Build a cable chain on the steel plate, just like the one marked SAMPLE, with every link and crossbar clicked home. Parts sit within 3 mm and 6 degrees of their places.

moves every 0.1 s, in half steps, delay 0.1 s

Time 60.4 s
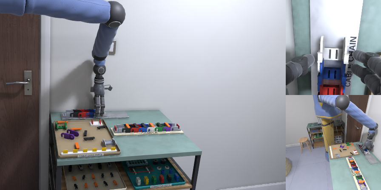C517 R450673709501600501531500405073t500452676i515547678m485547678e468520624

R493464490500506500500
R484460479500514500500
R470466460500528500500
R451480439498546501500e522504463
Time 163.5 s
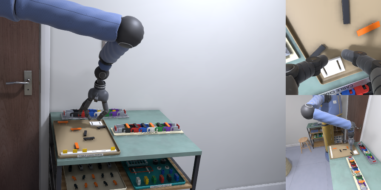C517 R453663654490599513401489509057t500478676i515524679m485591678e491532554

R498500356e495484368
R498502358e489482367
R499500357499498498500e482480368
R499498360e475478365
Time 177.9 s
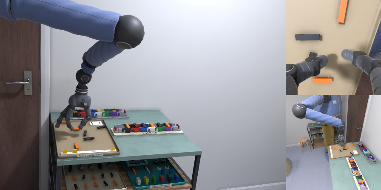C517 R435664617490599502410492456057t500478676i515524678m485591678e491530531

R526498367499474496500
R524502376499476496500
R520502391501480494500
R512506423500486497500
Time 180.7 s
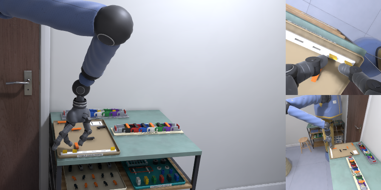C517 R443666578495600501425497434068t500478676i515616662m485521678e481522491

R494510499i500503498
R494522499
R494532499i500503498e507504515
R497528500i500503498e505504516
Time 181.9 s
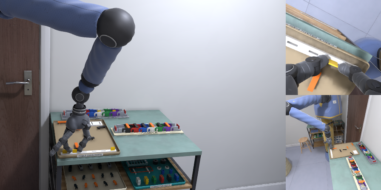C517 R443674577495600501425497434072t500479676i515626655m485520678e483524496

Rt500504500m500494499
Rt500506500m500493499
Rt500507500m500493499
Rt500508499m500492498
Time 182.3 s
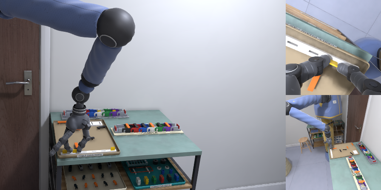C517 R443674578495600501425497434067t500483678i515626655m485518679e483524496

Rt500508497m500490496
Rt500508496
hold
hold
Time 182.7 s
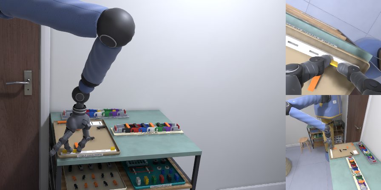C517 R443674578495600501425497434066t500484677i515626655m485518679e483524496

hold
R494494499
R494488499
R494484499
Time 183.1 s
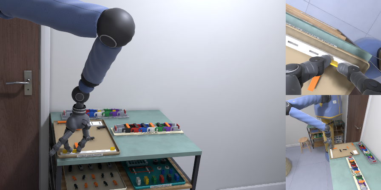C517 R442673578495600501425497434066t500484677i515626655m485518679e483524495

R497480500
R497474500
R500466503
R500456510
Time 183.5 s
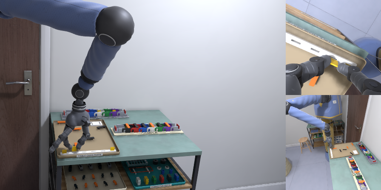C517 R442669577495600501424497434066t500484677i515626655m485518679e482523494

R503450523499500498500
R506462548
R514480577499500496500
R523494606
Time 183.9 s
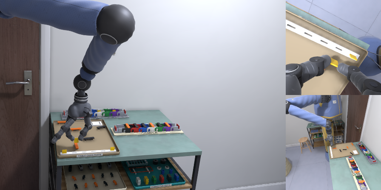C517 R444661585496600501425498434066t500484677i515626655m485518679e483521495

R527498625501498494500e531516617
R526498633500498493500
R525496635500500493500
R528496635500500493500
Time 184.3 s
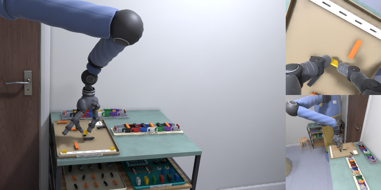C517 R450661611500600501425500434066t500484677i515626655m485518679e489525519

R532496634500498493500e509510624
R533498636501498492500e503506626
R530498638e496508624
R529498637502498493500e491508617
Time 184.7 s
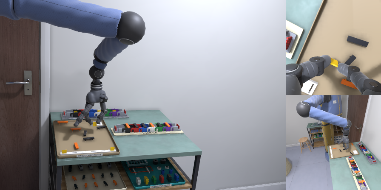C517 R457661639504600501426503433066t500484677i515626655m485518679e492528546

R531494633501498492500
R531494633501498492500
R531494633501500492500
R531494633502500493500e472502612
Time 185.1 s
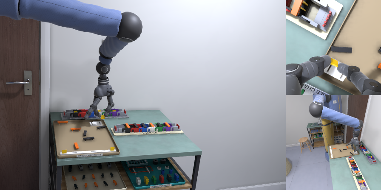C517 R465661668508600500426506432066t500484677i515626655m485518679e489529572

R531492633502498493500
R531492630501498492500
R529498627501498492500
R525500612
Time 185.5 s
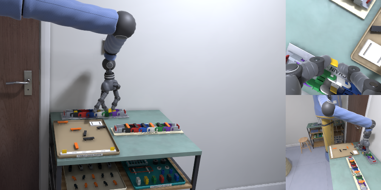C517 R472660696511599500427508432066t500484677i515626655m485518679e482530596

R520502593502500493500
R515516562
R505530534
R501532512
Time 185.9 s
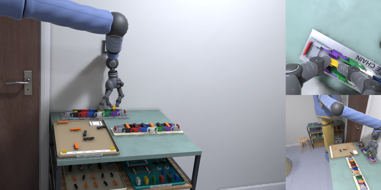C517 R476663713514599500428510432066t500484677i515626655m485518679e473532613

R500524503
R497512500
hold
hold
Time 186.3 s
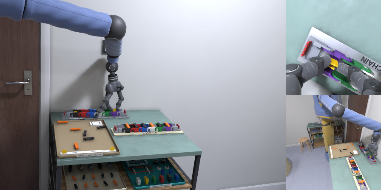C517 R476668715514599501428511432066t500484677i515626655m485518679e471536616

hold
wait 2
R498498497
hold
hold
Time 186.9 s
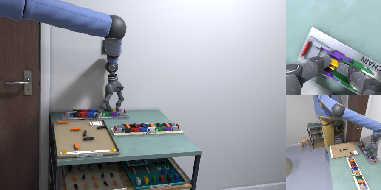C517 R476668714515599501428512432066t500484677i515626655m485518679e471536616

hold
R498502501504502495500
R497506502506502491500e496504505
R495506504
R496502505
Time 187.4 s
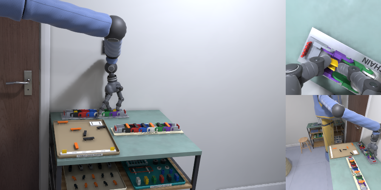C517 R476669715518598503428515433066t500484677i515626655m485518679e471536615

R498500501
R499498496
R499498498
R496498505
